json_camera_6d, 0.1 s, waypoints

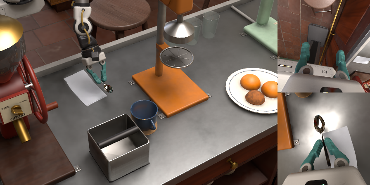R -135 -47 1485, 29 92 27, -83 38 -41, 5. L -274 -539 1738, -1 73 69, 52 59 -62, 72. Camera 1905, 0 -73 -69
{"right": {"position": [-0.135, -0.047, 1.485], "rotation": [0.476, 0.101, -0.873, -0.828, 0.384, -0.407], "gripper": 0.005}, "left": {"position": [-0.274, -0.539, 1.738], "rotation": [0.855, -0.353, 0.380, 0.518, 0.591, -0.618], "gripper": 0.072}}

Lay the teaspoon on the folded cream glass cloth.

{"right": {"position": [-0.197, -0.056, 1.505], "rotation": [0.495, 0.091, -0.864, -0.814, 0.398, -0.424], "gripper": 0.000}, "left": {"position": [-0.274, -0.539, 1.739], "rotation": [0.855, -0.354, 0.379, 0.518, 0.590, -0.620], "gripper": 0.072}}
